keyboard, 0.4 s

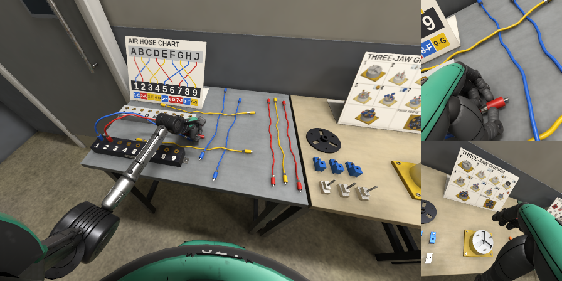R 522 59 152, 0 100 1, 58 -1 82, 96, tips 15 -12 123, 21 106 124, 4 106 125, -13 107 122, -28 104 102. L -51 546 457, 28 96 -5, -17 0 -99, 3, tips 18 -33 107, 19 -58 108, 7 -44 74, -10 -40 66, -21 -39 60. Base. Head 5 48. Camera 550, 0 78 63, 100 0 0

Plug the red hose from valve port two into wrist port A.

L> r8 x2 thumb 1 -14 -8 index 2 11 -9 middle 0 0 -4 ring 0 0 -4 little 1 0 -3
